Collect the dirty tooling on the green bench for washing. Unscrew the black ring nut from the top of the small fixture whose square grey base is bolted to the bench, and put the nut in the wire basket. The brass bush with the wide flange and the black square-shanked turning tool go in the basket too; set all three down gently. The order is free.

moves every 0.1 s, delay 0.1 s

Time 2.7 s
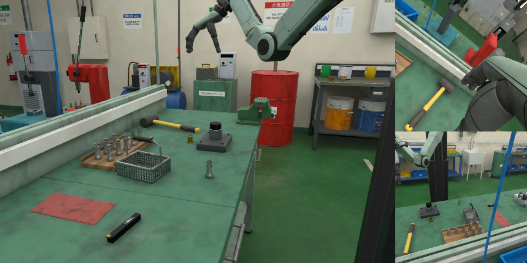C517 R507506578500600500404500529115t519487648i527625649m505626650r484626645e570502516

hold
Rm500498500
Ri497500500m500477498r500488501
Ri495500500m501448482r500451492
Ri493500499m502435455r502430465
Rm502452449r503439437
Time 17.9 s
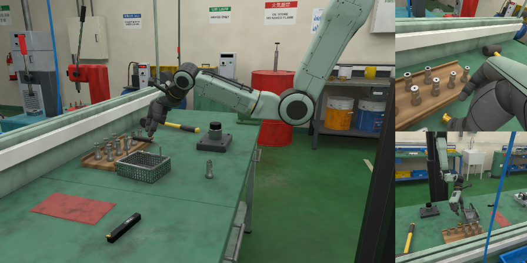C517 R457574495463592490472499596021t519528649i520584650m507552590r487549579e572544456

hold
hold
hold
R499509500
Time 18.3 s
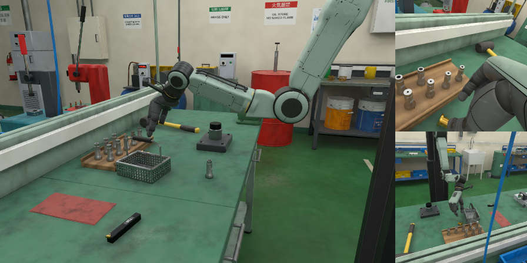C517 R456575497465593492478500597021t519528649i520584650m507552590r487549579e569543457

R496519500
R495527500500499500500
R494529500
R495526500
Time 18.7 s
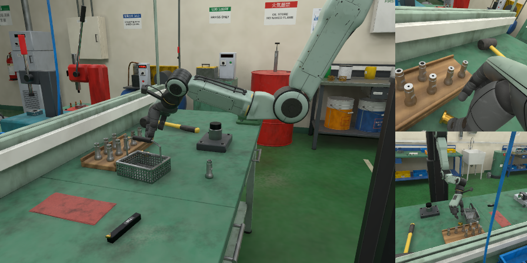C517 R455582497465593492477500597021t519528649i520584650m507552590r487549579e569543457

R496519500
R498515500
R499514500
R499513500
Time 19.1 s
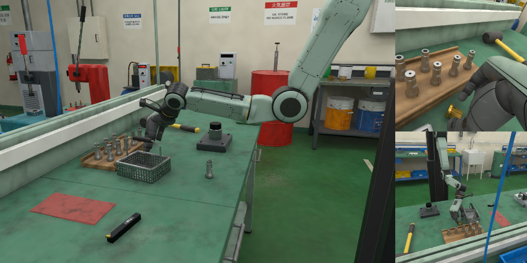C517 R453592497465593492477500597021t519528649i520584650m507552590r487549579e568543457

R499511500
R499507499
hold
hold
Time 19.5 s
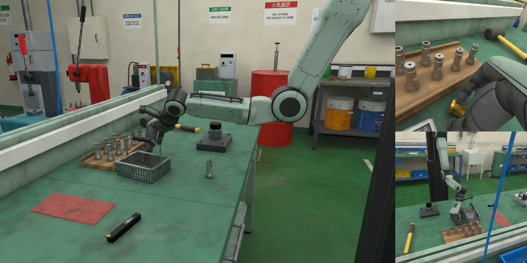C517 R452597496465593492477500597021t519528649i520584650m507552590r487549579e568542457

hold
Rt500505500i500496500
Rt500508500i500493500
Rt500511500i501490500
Ri501489500
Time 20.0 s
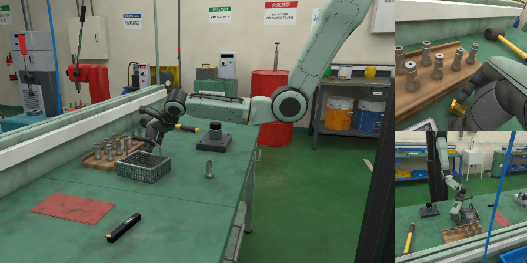C517 R452597496465593492477500597016t519532649i520582650m507552589r487549579e568542457

Ri501494500
Rt500500499i500498500
Rt501508497i501493497m500500499r500500499
R500500500t501515495i502486495m501500496r500500496
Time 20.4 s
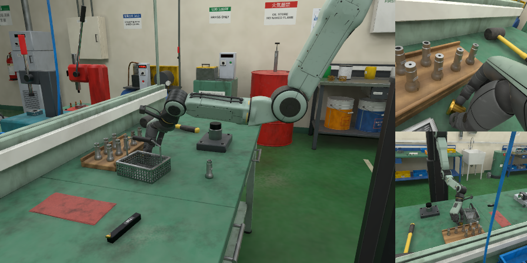C517 R452596496465593492477500597007t519537649i521575651m507552590r487549579e568542457

Rt502520494i503482494
Rm500500496r500500496
Rm500500496r500500497
Rm500500496r500500497
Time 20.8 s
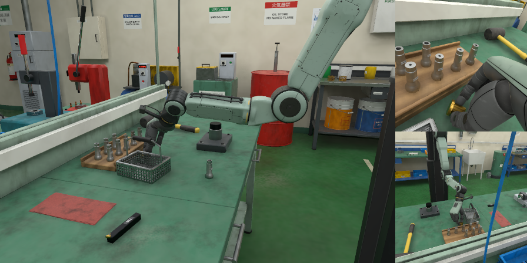C517 R452596496465593492477500597003t519540648i521572650m508552586r487549575e568542457

Ri503483494m500500496r500501497
Rm500500496r500501497
hold
R500496500t503517495m500500496r500501497
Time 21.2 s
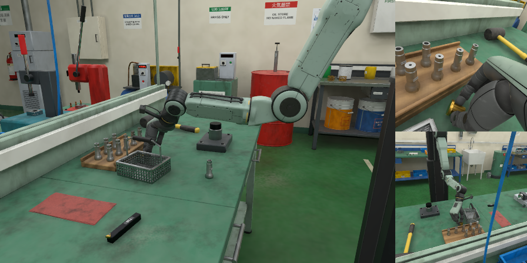C517 R452596496465593492477500597003t519540648i522572650m508553581r487550571e568542457

R500488500
R500477499t502514496i501487496m500501497r500501498
R501467498t500504499i500496499m500501499
R502465495500494502500t500505498i500495498m500501501
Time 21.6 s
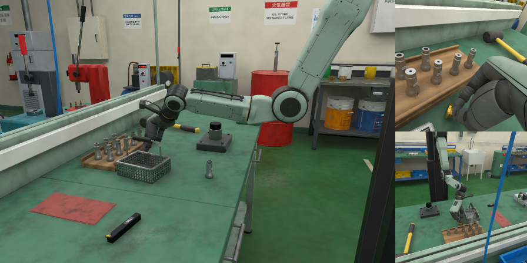C517 R453591496465593492477500597000t521549646i523563647m508553577r487551568e568543457

R500502500500500500500t499493503i499507503m500499514r500497512
Rt500497501i499504501m500499513r500497511
Rt501505499i501496499m500500507r500499506
Rt502515495i503485495m500500496r500501497
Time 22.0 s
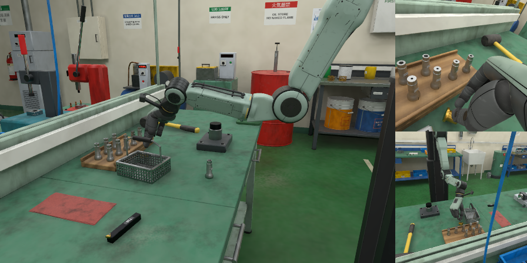C517 R453587496465593492477500597000t520545648i522568649m508552587r487548577e568543456

R501499500i502486495m500500496r500500496
Rt499492502i498507502m499500503r500500503
R500502500500499501500t499488502i498511502
R500506500499499503500t499485502i498514502m500500503
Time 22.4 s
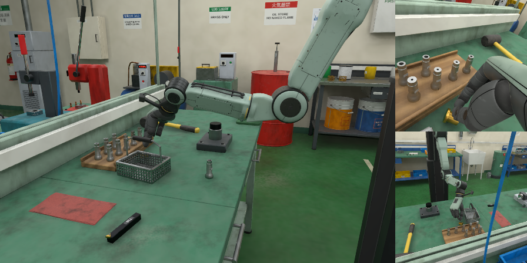C517 R453587496465593492477500597000t520549647i522564648m508552585r487548575e568543456

R501509500498498505500t500486501i498513501m500500502r500500502
R501511499498497506500t500489500i498511500m500500501
R501510499499498506500
R501510499499499504500
